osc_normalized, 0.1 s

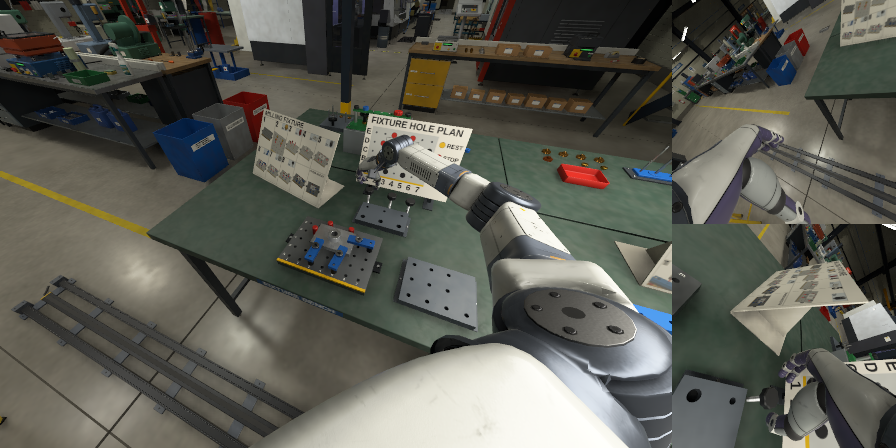R 689 -483 974, 8 -24 -97, 95 33 0, 52, tips 15 14 124, 24 81 125, 7 80 125, -10 40 66, -22 39 59. L 412 464 1216, 0 0 -100, -100 0 0, 96, tips 15 12 123, 21 -106 124, 4 -106 125, -13 -107 122, -28 -104 102. Base. Head -28 47. Camera 121 -38 1496, 61 -32 -73, -47 -88 0

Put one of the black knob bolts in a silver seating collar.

[0.002, 0.000, 0.002, 0.001, 0.004, 0.002, -0.08, 0.000, 0.000, 0.000, 0.000, 0.000, 0.000, 0.000, 0.000, 0.000, 0.000, 0.000, 0.000, 0.000, 0.000, 0.000, 0.000, 0.000, 0.000, 0.000, 0.000, 0.000, -1.00, 0.000, 0.000, 0.000, 0.000, 0.000, 0.000, 0.000, 0.000, 0.000, 0.000, 0.000, 0.000, 0.000, 0.000, 0.000, 0.000, 0.000, 0.000, 0.000, 0.000]
